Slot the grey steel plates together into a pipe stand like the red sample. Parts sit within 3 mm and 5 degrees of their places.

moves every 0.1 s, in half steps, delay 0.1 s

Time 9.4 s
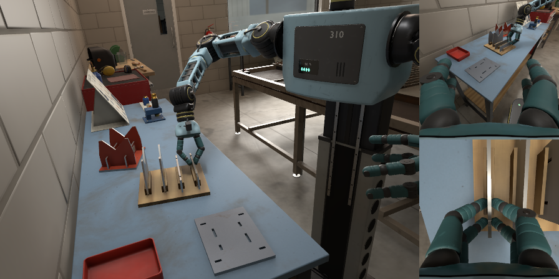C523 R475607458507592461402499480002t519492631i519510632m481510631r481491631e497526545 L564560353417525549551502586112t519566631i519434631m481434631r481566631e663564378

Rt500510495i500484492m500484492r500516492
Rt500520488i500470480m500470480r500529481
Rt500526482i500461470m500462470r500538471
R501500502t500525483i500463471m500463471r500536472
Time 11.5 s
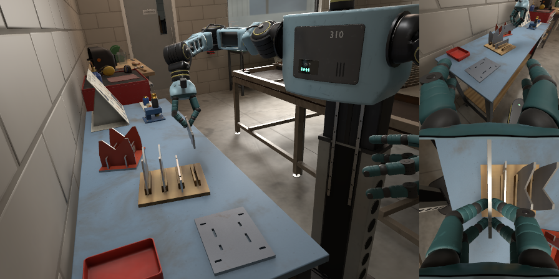C523 R475573459507592462402500480000t519494630i519508631m481508631r481493630e501517550 L564560353417525549551502586112t519566631i519434631m481434631r481566631e663564378

R512496452498498501500
R520496416498496501500e445548443
R526498388e432558415
R532498368498496501500
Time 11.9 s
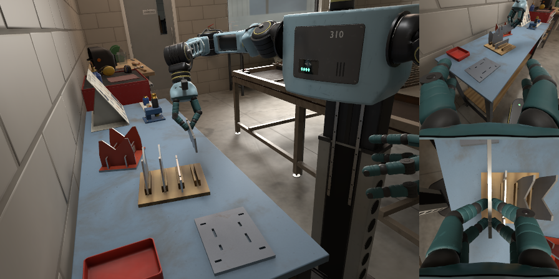C523 R476573450508592462402500479000t519494630i519508631m481508631r481493630e496522545 L564560354417525549551502586112t519566631i519434631m481434631r481566631e663564378

R535498361497496502500
R536496359497494502500
R537496360
R537502360497496502500
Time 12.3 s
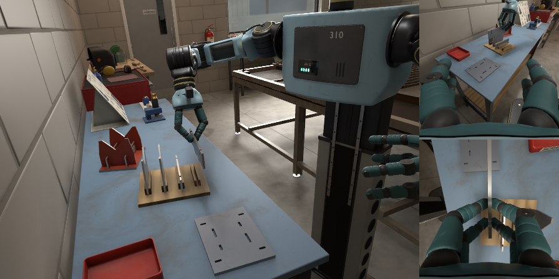C523 R481574427509592462403499476000t519494630i519508631m481508631r481493630e485532526 L564560353417525549551502586112t519566631i519434631m481434631r481566631e663564378

R536512363496496505500
R533532370495496503500
R531556381495496503500
R526584403
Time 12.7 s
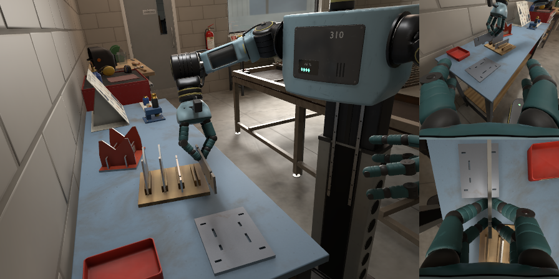C523 R487577403509592462404498473000t519494630i519508631m481508631r481493630e480538502 L564560353417525549551502586112t519566631i519434631m481434631r481566631e663564378

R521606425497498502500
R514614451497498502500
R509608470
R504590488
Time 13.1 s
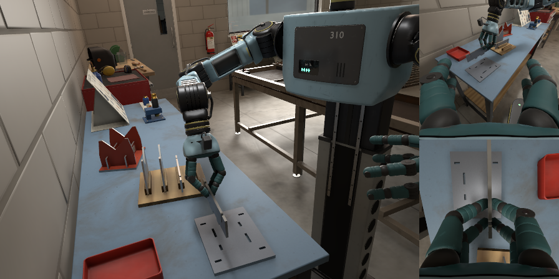C523 R490594390509592462404497472000t519494630i519508631m481508631r481493630e483545488 L564560353417525549551502586112t519566631i519434631m481434631r481566631e663564378

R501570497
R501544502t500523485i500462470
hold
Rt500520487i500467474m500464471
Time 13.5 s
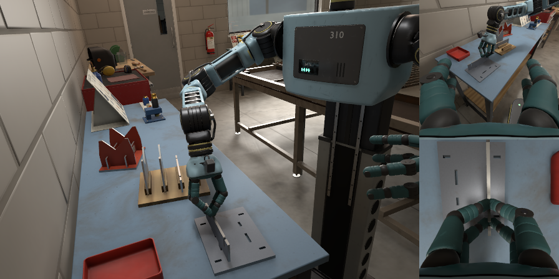C523 R490605388508592461404497472000t519497628i519504629m481507630r481494630e485550486 L564560353417525549551502586112t519566631i519434631m481434631r481566631e663564378

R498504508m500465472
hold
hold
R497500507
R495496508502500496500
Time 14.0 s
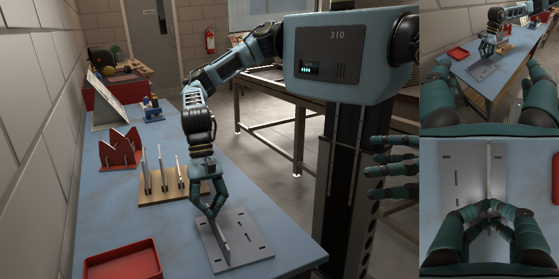C523 R491605388508591460404496472000t519497628i519506630m481507630r481494630e485550487 L564560353417524549551502586112t519566631i519434631m481434631r481566631e663564378

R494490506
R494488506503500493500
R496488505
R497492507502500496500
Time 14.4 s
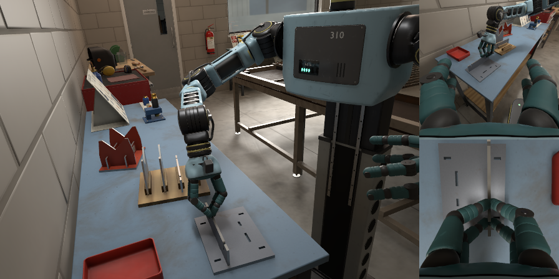C523 R490605388511592461404499472000t519497628i519506630m481507630r481494630e485550486 L564560353417525549551502586112t519566631i519434631m481434631r481566631e663564378

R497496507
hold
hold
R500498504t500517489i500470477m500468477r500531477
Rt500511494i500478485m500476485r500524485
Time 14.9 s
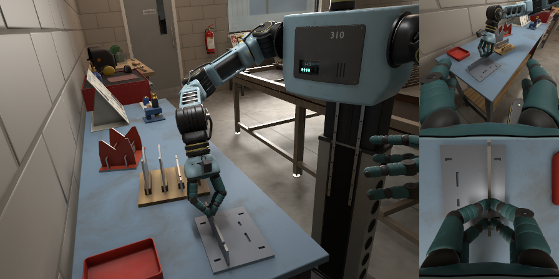C523 R490604388512592462404501472000t519497628i519506630m481507630r481494630e485549486 L564560353417524549551502586112t519566631i519434631m481434631r481566631e663564378

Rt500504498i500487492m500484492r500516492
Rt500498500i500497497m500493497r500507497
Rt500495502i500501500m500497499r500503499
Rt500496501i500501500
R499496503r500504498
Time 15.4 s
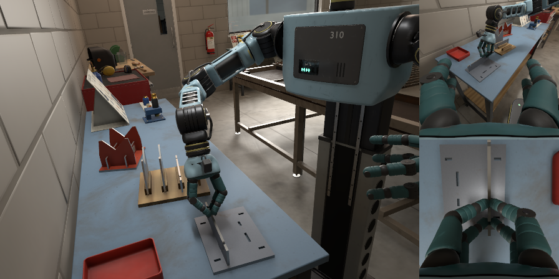C523 R490604388512592462404501472000t519493629i519508630m481508631r481492631e485549486 L564560353417524549551502586112t519566631i519434631m481434631r481566631e663564378

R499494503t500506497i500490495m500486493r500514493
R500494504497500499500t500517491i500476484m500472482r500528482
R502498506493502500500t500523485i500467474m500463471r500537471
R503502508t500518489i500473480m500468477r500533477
